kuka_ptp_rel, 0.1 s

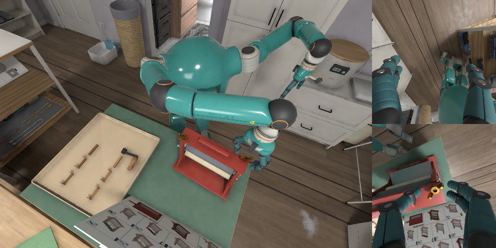R joints 132 34 -81 63 112 -100 29, 538 7 238, 0 0 -100, 86 50 0, 52, tips 0 -35 146, 12 34 146, -12 34 147. L joints 113 137 -73 136 -62 98 -38, 240 420 182, 0 0 -100, 42 -91 0, 126, tips 0 75 145, 12 -74 147, -12 -74 147. Torso joints 427. Base. Camera 727 -286 782, -55 19 -81, 26 96 5

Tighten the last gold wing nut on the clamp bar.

R: PTP_REL {A1 -0.79, A2 0.24, A3 1.50, A4 0.62, A5 -1.32, A6 -0.39, A7 -11.01}
R: GRIP(52.1)
